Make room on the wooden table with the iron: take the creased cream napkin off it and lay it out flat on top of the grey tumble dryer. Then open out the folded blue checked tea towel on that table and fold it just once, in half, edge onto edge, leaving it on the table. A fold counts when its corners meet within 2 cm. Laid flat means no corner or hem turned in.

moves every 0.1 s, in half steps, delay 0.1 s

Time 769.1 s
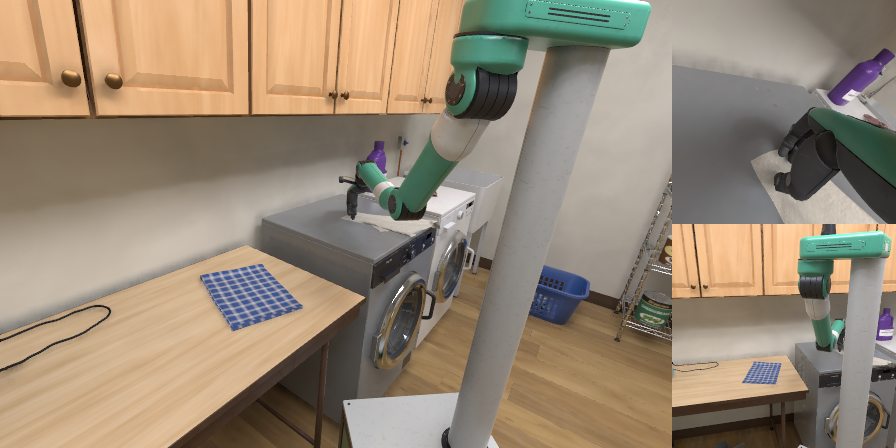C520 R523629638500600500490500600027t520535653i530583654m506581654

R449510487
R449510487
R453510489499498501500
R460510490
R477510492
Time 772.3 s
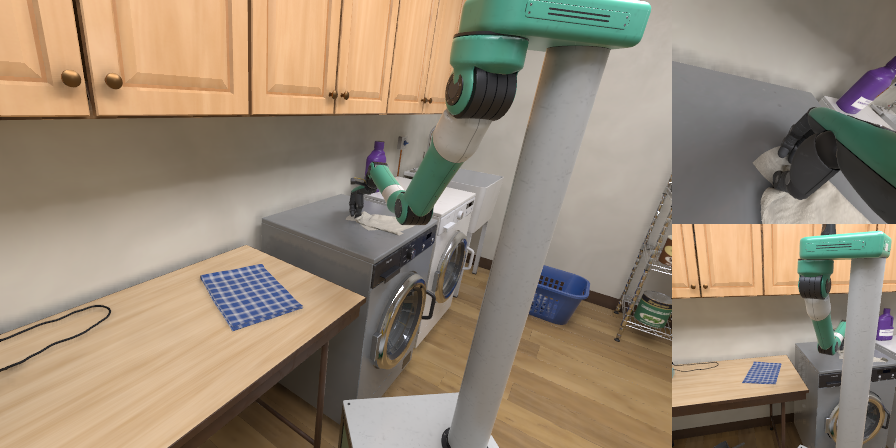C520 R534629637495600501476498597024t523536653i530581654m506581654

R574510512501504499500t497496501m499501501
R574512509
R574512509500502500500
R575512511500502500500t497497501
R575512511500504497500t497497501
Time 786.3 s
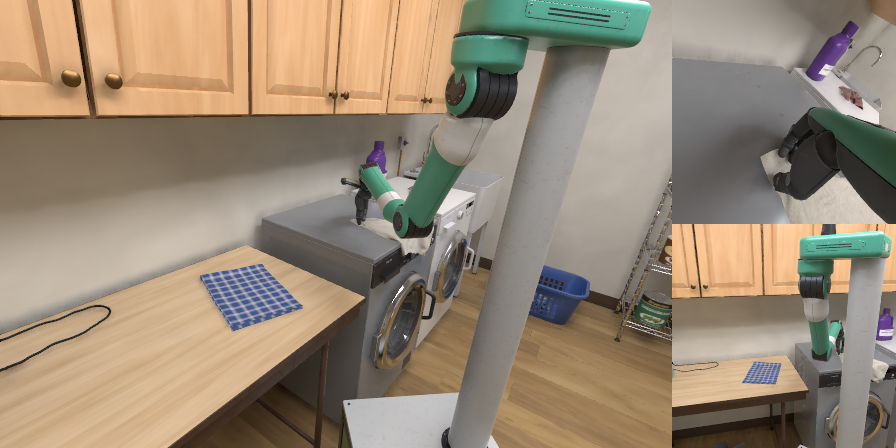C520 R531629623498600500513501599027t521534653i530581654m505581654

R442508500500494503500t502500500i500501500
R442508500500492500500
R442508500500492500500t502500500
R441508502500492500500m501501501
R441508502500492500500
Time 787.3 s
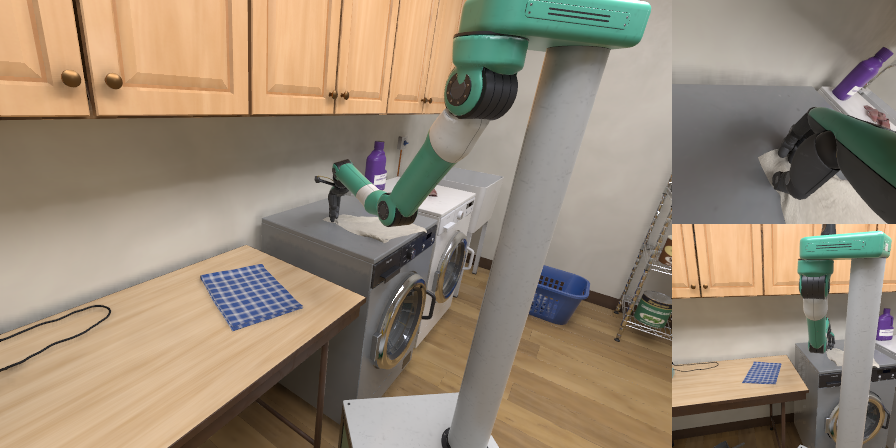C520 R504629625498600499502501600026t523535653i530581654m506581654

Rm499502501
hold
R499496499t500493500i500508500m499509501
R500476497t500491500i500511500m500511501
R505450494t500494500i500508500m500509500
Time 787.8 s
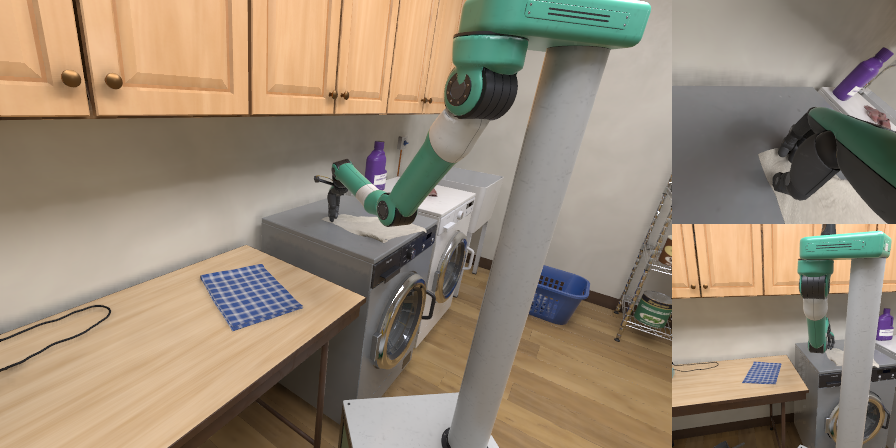C520 R504627625498600499502501600038t522529653i530587655m505588655

R517430485i500502500m500501499
R525436477500508500500i500498500m500498499
R532456472500520500500
R540474463499528499500
R551478452497530497500
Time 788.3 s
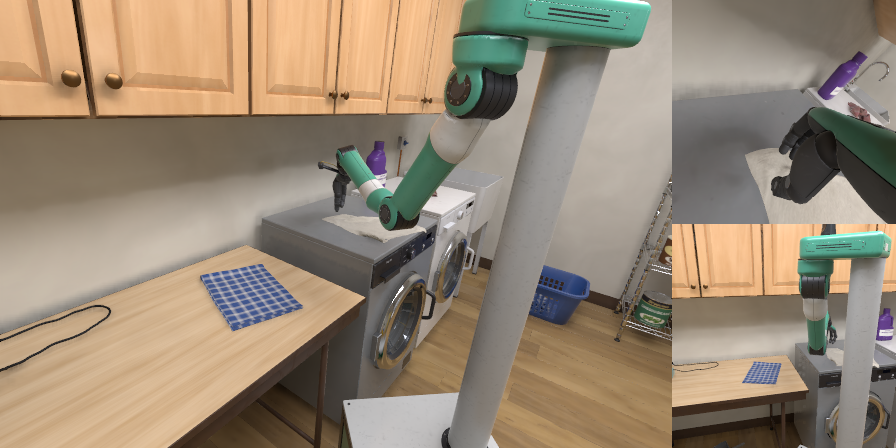C520 R511613618497600500515500599041t522527653i530588655m505589654

R558480445497532497500
R561482442500534497500
R562482440500534497500
R563482442497534497500
R563482442497534497500
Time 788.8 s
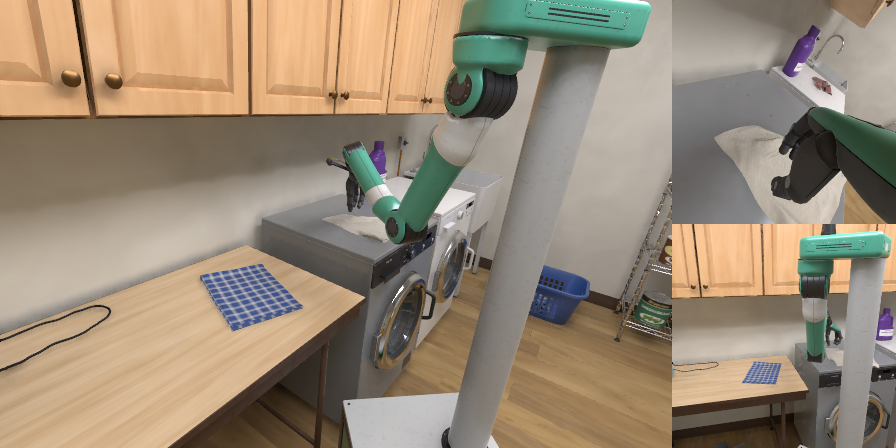C520 R528607602498600501544501590041t522527653i530588655m505589654

R563482442497534497500
R561480442497532497500
R558482445497532497500
R548486455498526496500
R534490469498518496500
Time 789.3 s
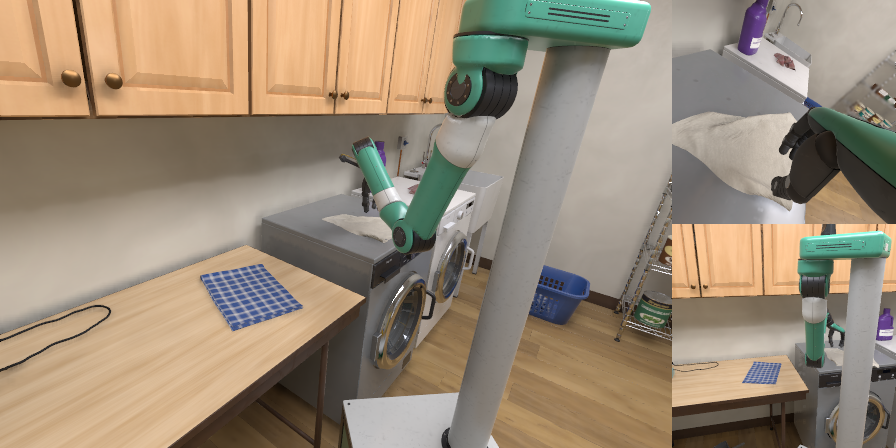C520 R543602586499600501568500573041t522527653i530588655m505589654

R519494482499510499500
R507498493
R501500499499502499500
hold
hold
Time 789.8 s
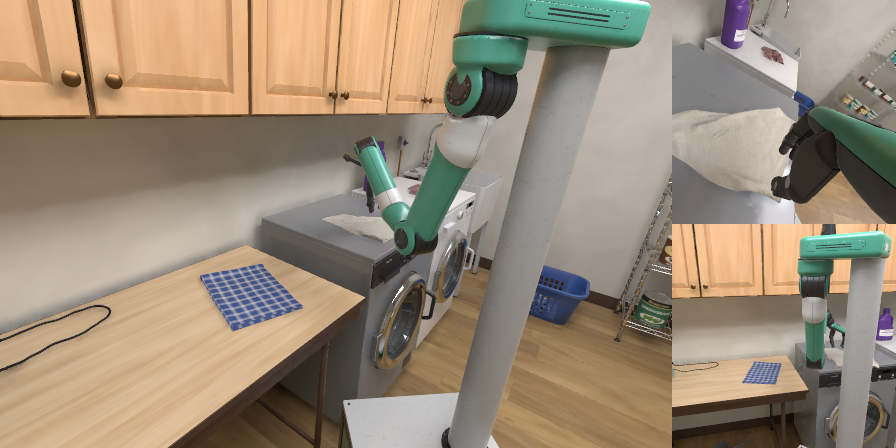C520 R546602584500600500572500569041t522527653i530588655m505589654

R501502499500496500500
R504506498500490500500
R507512498500482500500
R508518497500474500500
R510520495501470501500
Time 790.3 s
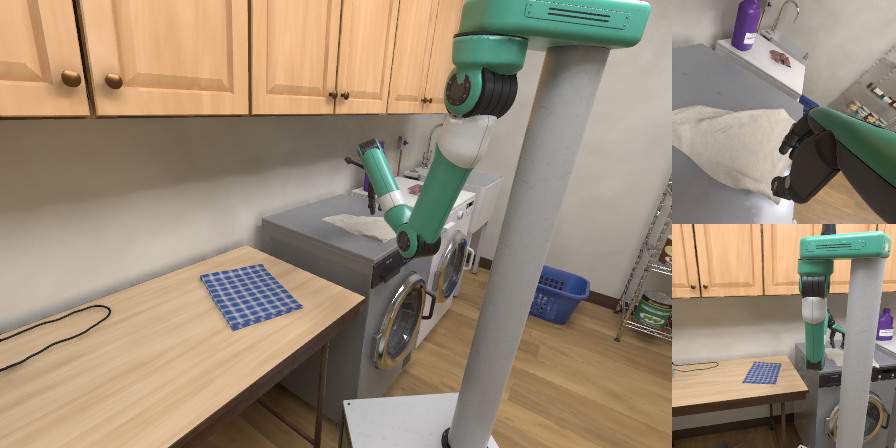C520 R547604584500600500562500579041t522527653i530588655m505589654

R510520498501470501500
R511520497501470501500
R510520495501468501500
R511520497501468501500
R511520497500470500500
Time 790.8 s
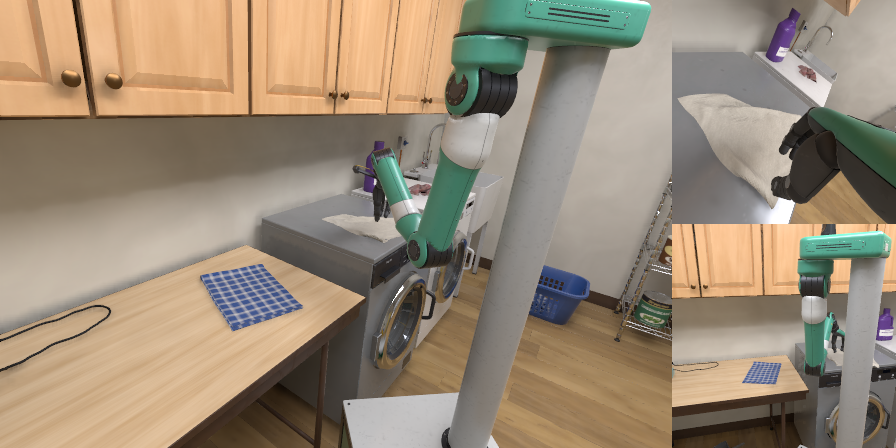C520 R550610583499600500535500594041t522527653i530588655m505589654

R511520497500470500500
R510520498500470503500
R508520497500470503500
R508518497501468501500
R508526497500474500500
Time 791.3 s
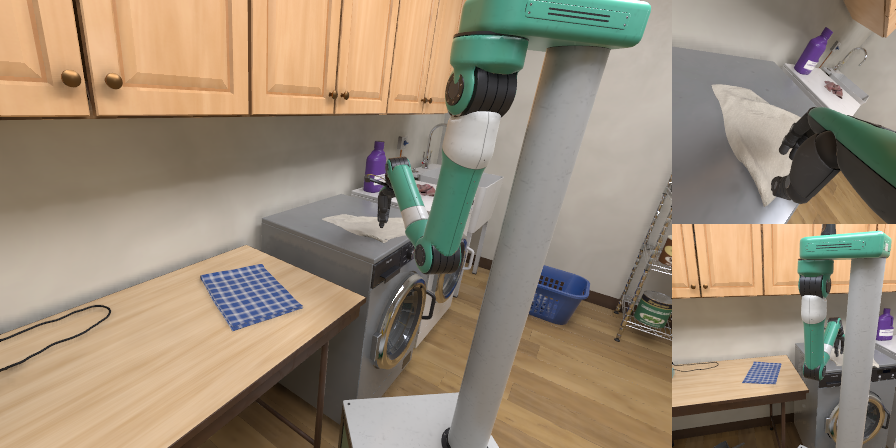C520 R553616582498600500505500600041t522527653i530588655m505589654

R508540497500482500500
R504546498500490500500
R501544499
R501536499
R501526499
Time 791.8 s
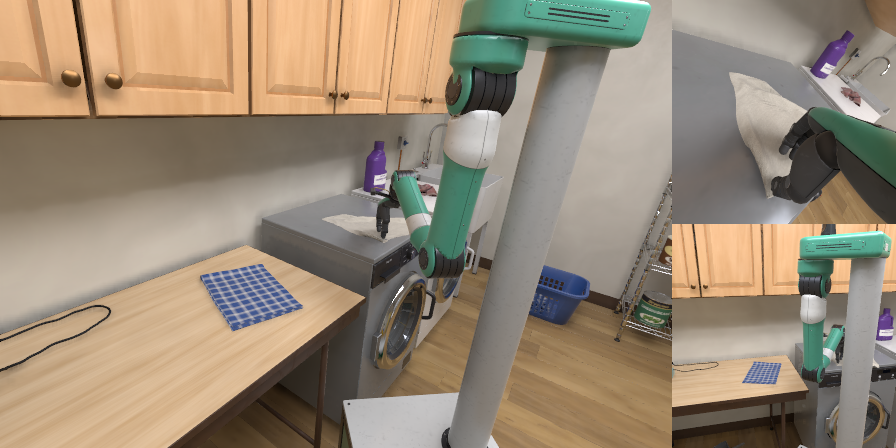C520 R554627581498600499497501600041t522527653i530588655m505589654

R500516500
hold
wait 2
Rt500504500i500495500m500496500
R500502500t500505500i500494500m500495500
R500504500i500494500m500495500
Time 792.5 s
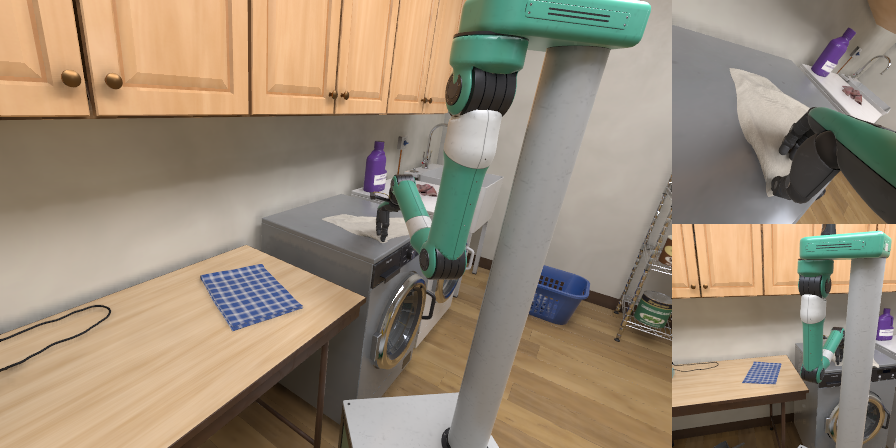C520 R554629582498600499497501600035t522530653i530585655m505586654

Rt500505500i500494500m500495500
Ri500494500m500495500
R500506500t500504500i500494500m500495500
Rt500505500i500493500m500495500
Ri500493500m500495500
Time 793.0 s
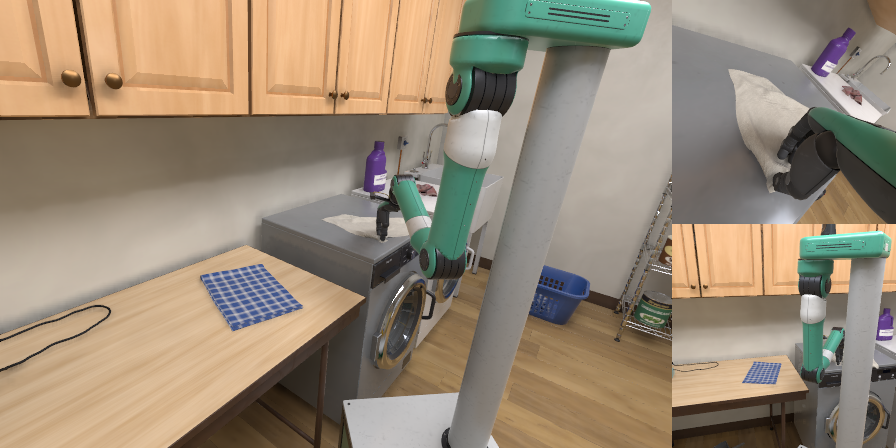C520 R554629582498600499497501600022t522535653i530576655m506578654

R501504499t500505500i500493500m500495500
Rt500505500i500493499m500495500
Rt500505500i500493499m500495500
Rt500506500i500493500m500495500
Rt500506500m500495500
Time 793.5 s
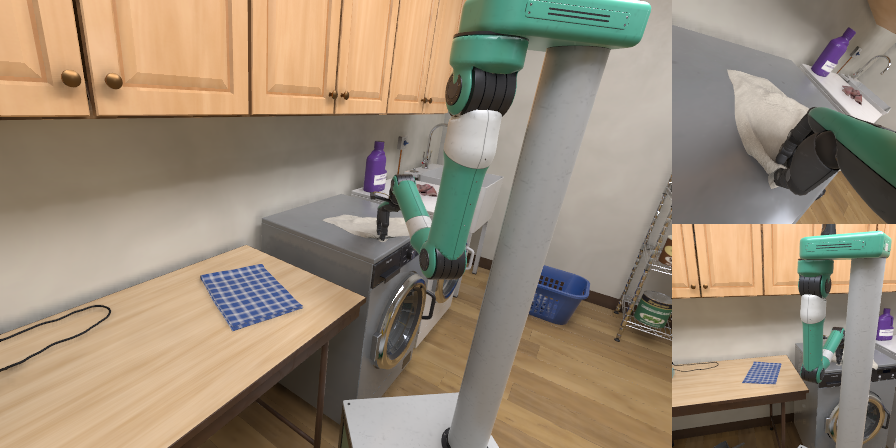C520 R554629582498600499497501600007t522541654i530566655m506571655

Rt500506500i500494499m500495500
R500506500t500507500m500495500
Rt500507499m500494500
Rt500502499m500494500
R500504500t501512496i500492497m501497498
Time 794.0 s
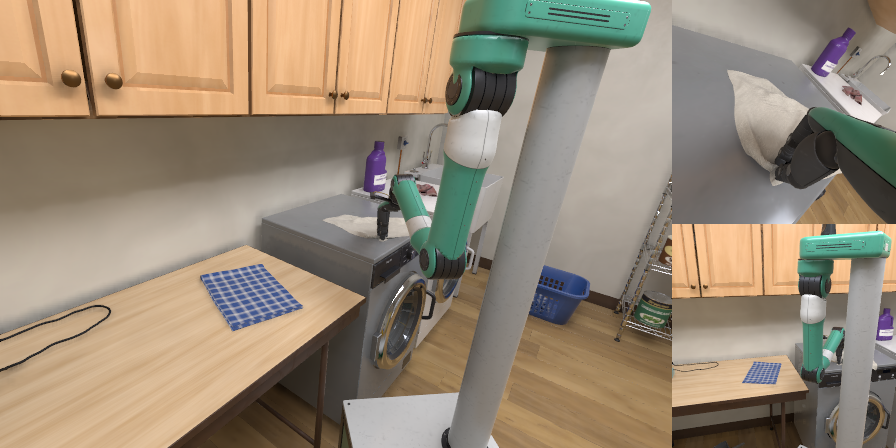C520 R554629582498600499497501600000t521545654i530563655m505563655

Rt503525491i499484493m501495496
Rt504536485i498477489m501492494
Rt505536485i498476489
R500504500
hold
hold
R501506499
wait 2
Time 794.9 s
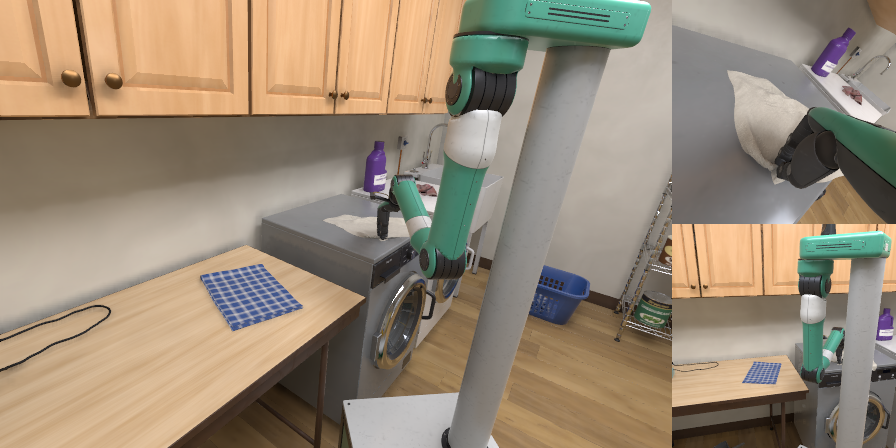C520 R554629582498600499497501600000t520549653i530563655m506562653

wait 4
R487500485500502500500
R474494470500506500500
R459486456501510499500
R448478448501510499500
R445476442499510499500
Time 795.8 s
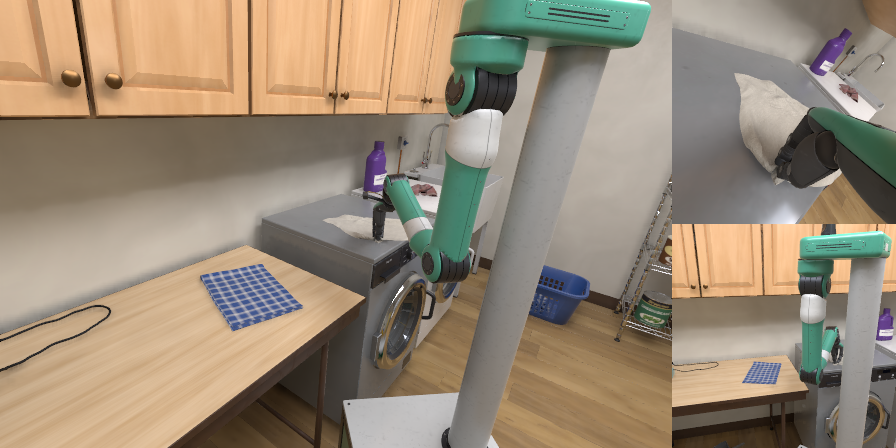C520 R545626573499600500503500600000t520549653i530563655m506562653

R445476442499512499500
R443470446499514499500
R446462458500512500500
R465446497501508501500
R485432536503504503500
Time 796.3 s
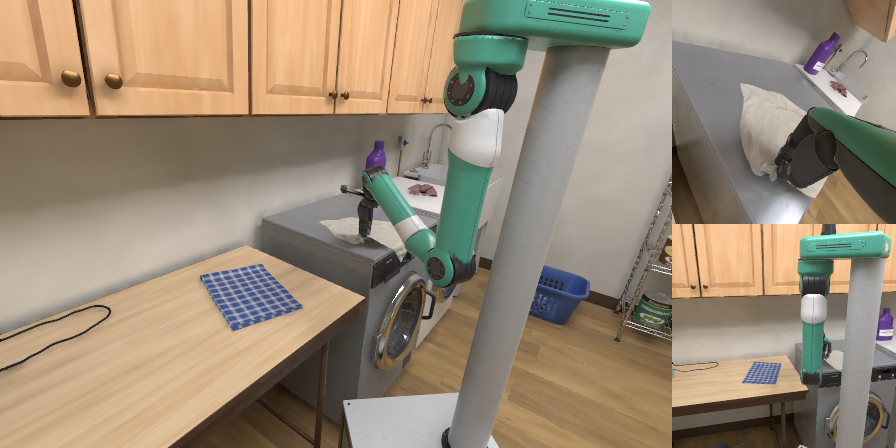C520 R531616562500600502514499599000t520549653i530563655m506562653

R499430557504502501500
R506430561504502501500
R507432562504502501500
R506432563504502501500
R505432562506500503500
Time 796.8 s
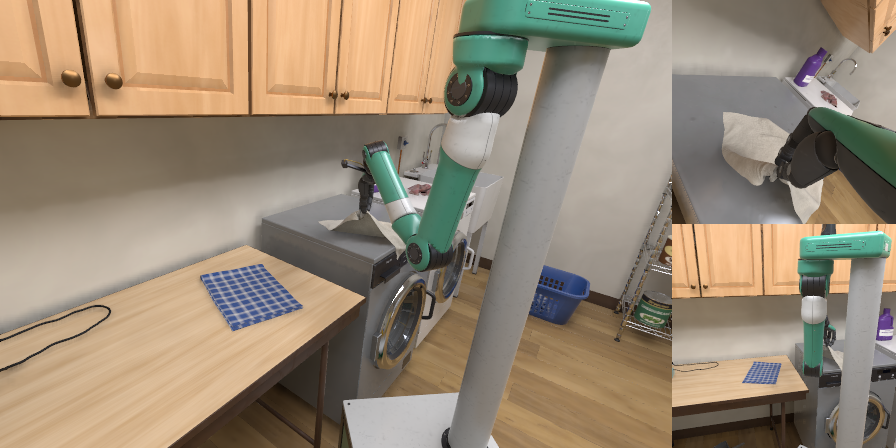C520 R532597579498600505516495599000t520549653i530563655m506562653

R507434562507500501500
R509436563507502501500
R508438568507502501500
R509452572507502501500
R509468578506502503500
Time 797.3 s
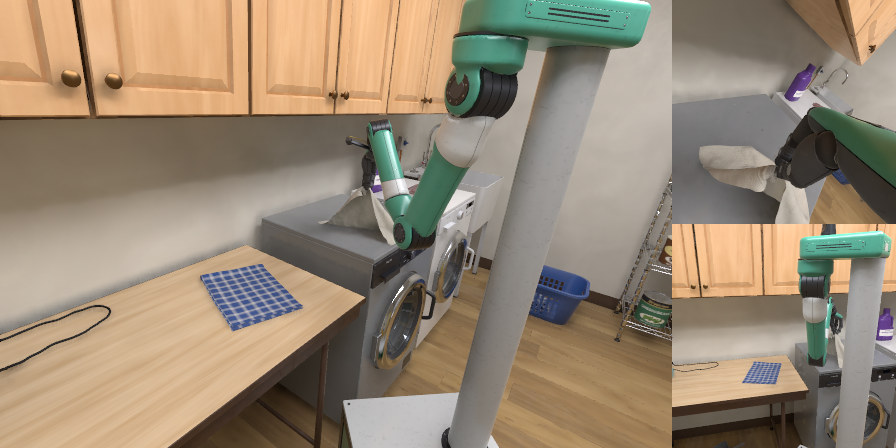C520 R535580598497599511517490598000t520549653i530563655m506562653

R514488582504502501500
R515508583
R512528577
R515540572
R515546569503500500500
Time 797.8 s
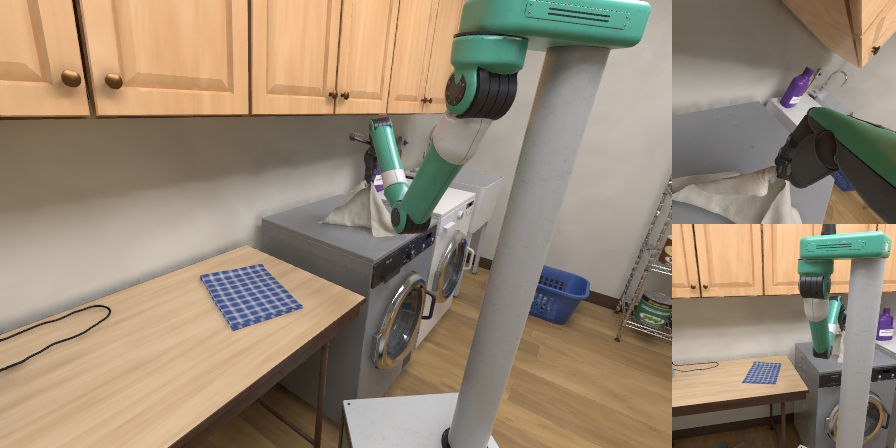C520 R539583620497599512518489598000t520549653i530563655m506562653

R513548568
R512548566504500498500
R513550568
R513550568
R513550565
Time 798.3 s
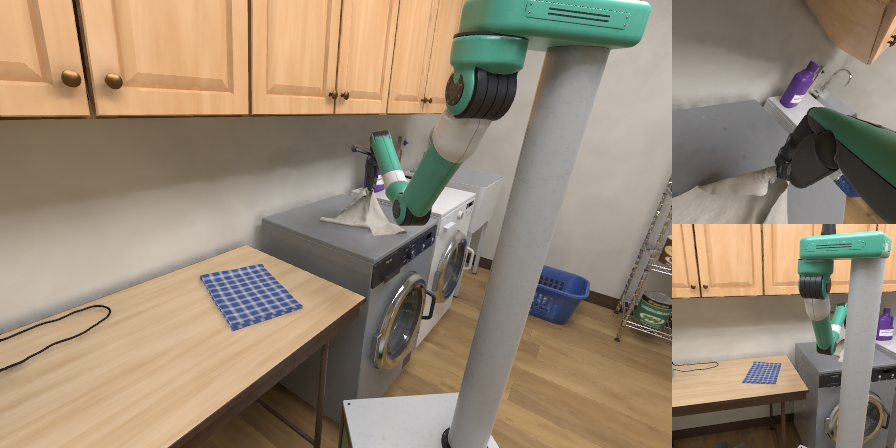C520 R543596639498599513518488598000t520549653i530563655m506562653

R513548565501500499500
R512546563
R510538551
R508526532
R502514516
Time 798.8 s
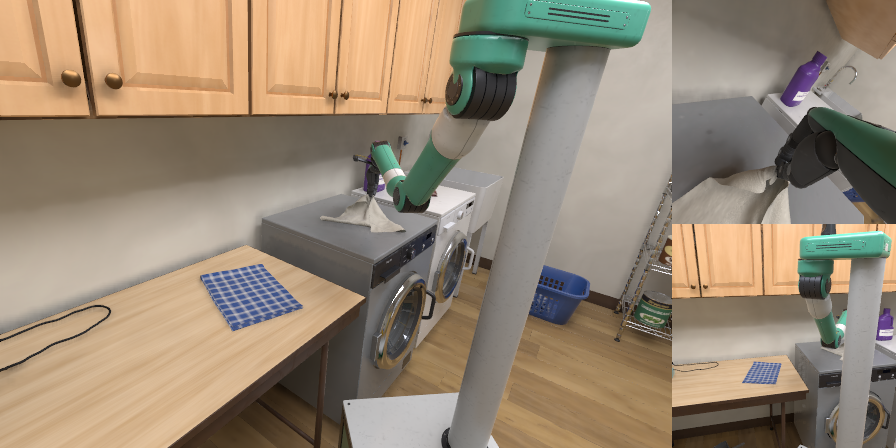C520 R547607654498599512518488598000t520549653i530563655m506562653

hold
hold
hold
hold
hold
R502512513
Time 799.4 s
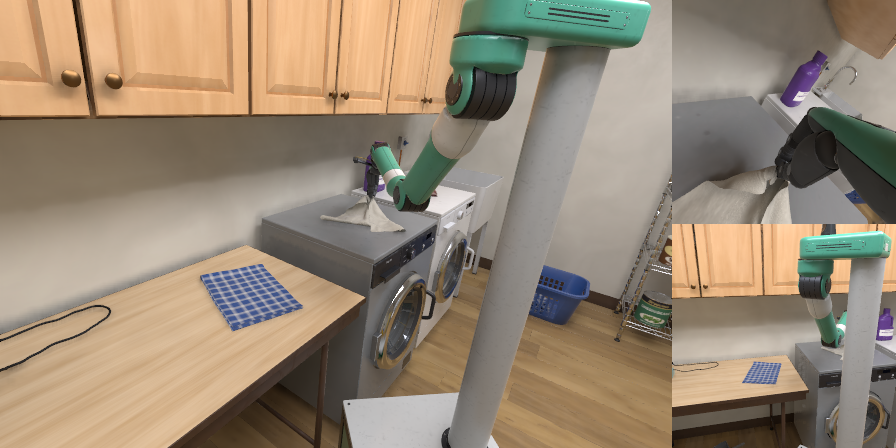C520 R546608655498599513518487598000t520549653i530563655m506562653

R502528527
R504536537
R504540540
R503540541
R503540541
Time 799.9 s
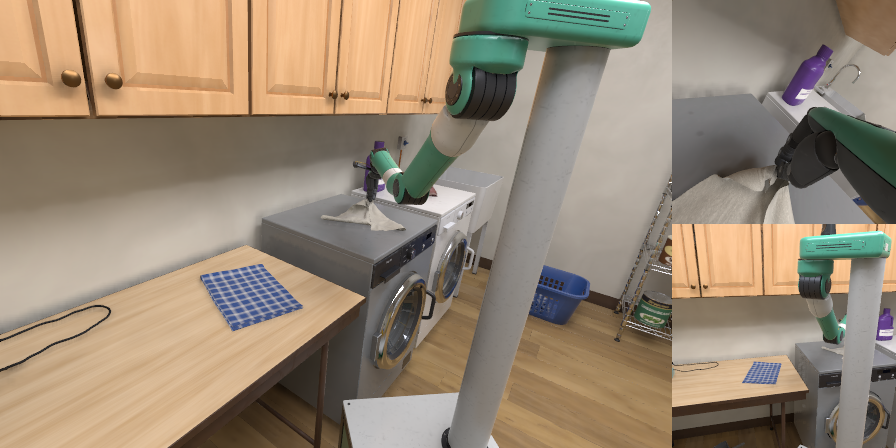C520 R547616663498599513518488598000t520549653i530563655m506562653

R504534537
R504526528
R502514516
hold
hold
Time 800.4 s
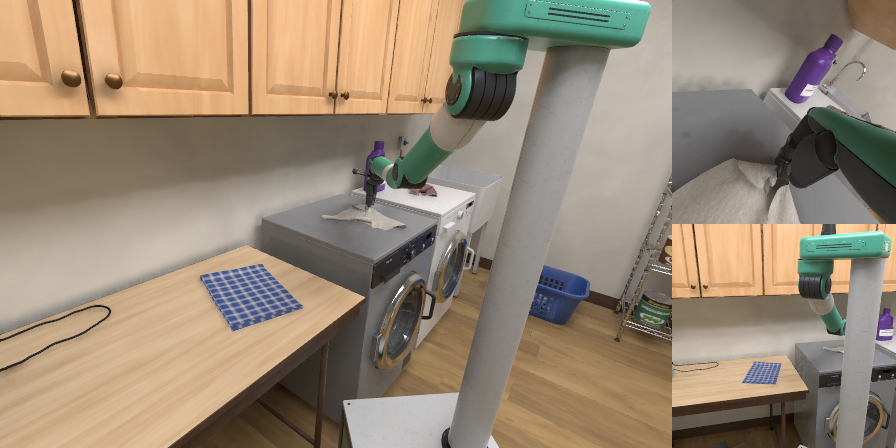C520 R548623671498599513518488598000t520549653i530563655m506562653

hold
Rt505533486
Rt504520491i499488495m500501498
Rt502496498i500509500m500514500
Rt501479500i500525500m500521502
